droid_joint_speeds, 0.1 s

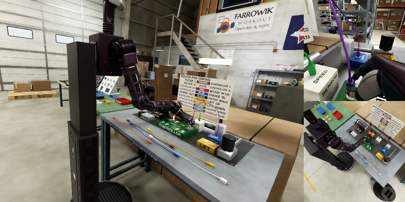R joints 15 4 4 70 -49 -53 118, 554 -321 75, 64 -9 -76, -1 -99 10, 2, tips 14 29 104, 14 50 105, 5 38 52, -8 36 47, -18 35 42. Torso joints 883. Base. Camera -330 -875 463, 64 73 -24, 77 -64 8

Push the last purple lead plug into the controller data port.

[0.02, 0.09, -0.16, -0.09, 0.04, -0.04, 0.16, 1.00, 0.000, 0.000, 0.000, 0.000, 0.000, 0.000, 0.000, 0.000, 0.000, 0.000, 0.000, 0.000, 0.000, 0.000, 0.000, 0.001, 0.000, 0.000, 0.00]
